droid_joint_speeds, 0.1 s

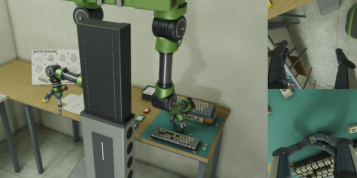R joints 8 -7 74 44 -63 85, 394 -196 805, 0 0 -100, -40 -92 0, 6, tips 0 -12 129, 12 13 131, -12 8 130. L joints 91 -14 112 -13 -115 -18, 46 524 976, -4 36 -93, -27 -90 -33, 126, tips 0 75 145, 12 -74 147, -12 -74 147. Torso joints 833. Base. Camera -1126 -686 1933, 78 42 -47, 47 -88 0

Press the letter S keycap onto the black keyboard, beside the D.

[-0.01, 0.02, -0.05, 0.01, 0.03, -0.02, 0.97, 0.000, 0.000, 0.000, 0.000, 0.018, 0.009, 0.000, 0.017, 0.003, 0.00, 0.00, 0.00, 0.00, 0.00, 0.00, 0.00, 0.000, 0.000, 0.000, 0.000, 0.000, 0.000, 0.000, 0.000, 0.000, 0.000, 0.000, 0.000, 0.00]
